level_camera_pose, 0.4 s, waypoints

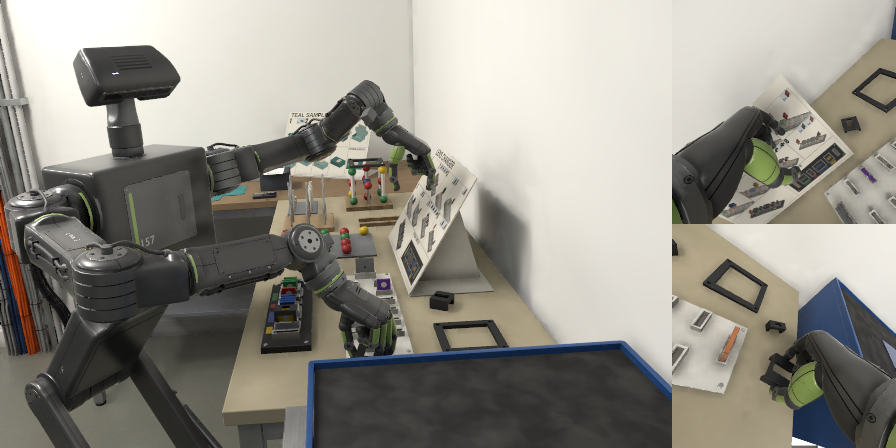R 28 507 903, 0 100 0, 98 0 -21, 24, tips 15 20 124, 16 73 125, 7 44 71, -10 40 63, -21 39 57. L 156 320 1317, -1 100 -1, -99 0 16, 37, tips 15 -11 124, 15 -82 125, 7 -44 74, -10 -40 66, -22 -39 59. Base. Camera 558, -2 29 96, 100 6 0
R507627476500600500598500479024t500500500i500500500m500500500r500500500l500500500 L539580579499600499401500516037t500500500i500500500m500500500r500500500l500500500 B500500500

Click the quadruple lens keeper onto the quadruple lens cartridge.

R507607476500600500598500479009t502521496i502479495m500500495r500500495l500501496 Lr500500499l500500499
